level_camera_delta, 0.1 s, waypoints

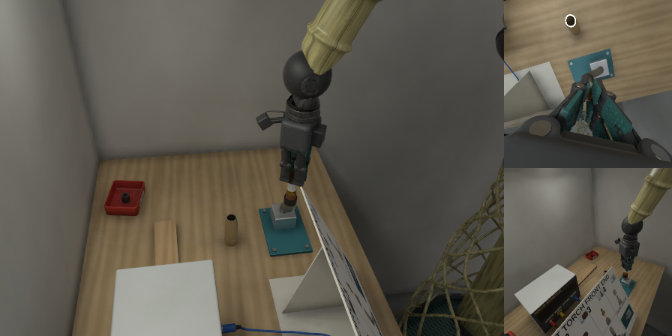R 111 594 711, 0 100 0, 39 0 92, 7. Base. Camera 785, 2 63 77, 100 -4 0

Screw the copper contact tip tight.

R500500501500493500494 B500500500
